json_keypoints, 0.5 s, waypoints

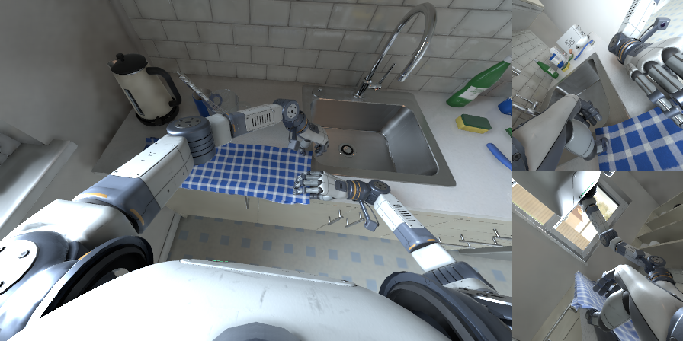R 320 -112 940, 0 78 -62, 0 62 78, 35, tips 15 20 124, 21 70 125, 4 70 125, -13 70 122, -28 77 110. L 480 -149 949, 2 -9 -100, -10 99 -9, 32, tips 15 -23 124, 21 -71 125, 4 -70 125, -13 -71 122, -27 -73 109. Head 7 61. Camera 104 8 1466, 47 6 -88, 12 -99 0
{"right": {"points": [319.6, -206.0, 1014.5, 320.1, -128.9, 918.6, 320.2, -95.0, 961.4], "thumb": [15.0, 20.3, 124.3], "index": [20.8, 70.1, 125.4], "middle": [4.1, 69.7, 125.4], "ring": [-12.5, 70.4, 121.6], "little": [-27.6, 76.6, 109.5]}, "left": {"points": [477.7, -138.2, 1068.4, 476.9, -123.3, 946.5, 482.2, -174.7, 951.3], "thumb": [14.8, -23.4, 124.2], "index": [20.9, -70.5, 125.1], "middle": [3.8, -70.2, 125.4], "ring": [-12.9, -70.8, 122.0], "little": [-27.2, -73.1, 109.5]}, "head": [0.119, 1.073]}

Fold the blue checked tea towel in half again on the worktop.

{"right": {"points": [319.7, -205.9, 1014.7, 320.1, -123.8, 925.0, 320.2, -99.9, 955.2], "thumb": [15.1, 28.6, 124.4], "index": [20.7, 60.5, 125.5], "middle": [4.1, 60.1, 125.5], "ring": [-12.5, 60.8, 121.6], "little": [-27.7, 69.9, 109.5]}, "left": {"points": [477.8, -138.1, 1068.4, 477.0, -123.1, 946.5, 482.2, -174.8, 951.3], "thumb": [14.9, -23.2, 124.3], "little": [-27.2, -73.2, 109.5]}}
